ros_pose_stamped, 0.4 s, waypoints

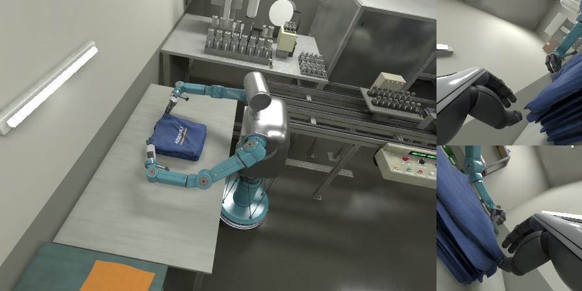R 674 -159 112, 30 64 -71, -13 77 63, 19, tips 15 30 124, 21 63 125, 4 64 125. L 682 181 108, 38 -75 -55, -25 49 -84, 18, tips 15 -30 125, 21 -63 125, 4 -64 126. Base. Camera 267 1103 1219, 1 -69 -73, -98 -15 13
right_pose: {position: {x: 0.6743, y: -0.1590, z: 0.1117}, orientation: {x: -0.010, y: 0.925, z: 0.342, w: 0.167}}
right_gripper: {position: 0.0186}
right_thumb: {thumb_x: 0.0152, thumb_y: 0.0298, thumb_z: 0.1240}
right_index: {index_x: 0.0212, index_y: 0.0632, index_z: 0.1254}
right_middle: {middle_x: 0.0037, middle_y: 0.0636, middle_z: 0.1254}
left_pose: {position: {x: 0.6824, y: 0.1806, z: 0.1081}, orientation: {x: -0.205, y: 0.855, z: -0.463, w: 0.111}}
left_gripper: {position: 0.0181}
left_thumb: {thumb_x: 0.0152, thumb_y: -0.0303, thumb_z: 0.1245}
left_index: {index_x: 0.0209, index_y: -0.0632, index_z: 0.1254}
left_middle: {middle_x: 0.0044, middle_y: -0.0635, middle_z: 0.1255}
base: {forward: 0.0000, left: 0.0000, turn_left: 0.000}

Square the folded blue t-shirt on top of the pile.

right_pose: {position: {x: 0.6341, y: -0.2006, z: 0.1567}, orientation: {x: 0.082, y: 0.936, z: 0.320, w: 0.120}}
right_gripper: {position: 0.0190}
right_thumb: {thumb_x: 0.0154, thumb_y: 0.0295, thumb_z: 0.1238}
right_index: {index_x: 0.0210, index_y: 0.0640, index_z: 0.1252}
right_middle: {middle_x: 0.0035, middle_y: 0.0644, middle_z: 0.1254}
left_pose: {position: {x: 0.6496, y: 0.2138, z: 0.1501}, orientation: {x: -0.223, y: 0.872, z: -0.422, w: 0.107}}
left_gripper: {position: 0.0184}
left_thumb: {thumb_x: 0.0151, thumb_y: -0.0303, thumb_z: 0.1246}
left_index: {index_x: 0.0209, index_y: -0.0630, index_z: 0.1253}
left_middle: {middle_x: 0.0041, middle_y: -0.0641, middle_z: 0.1255}
base: {forward: -0.0003, left: 0.0001, turn_left: 0.000}
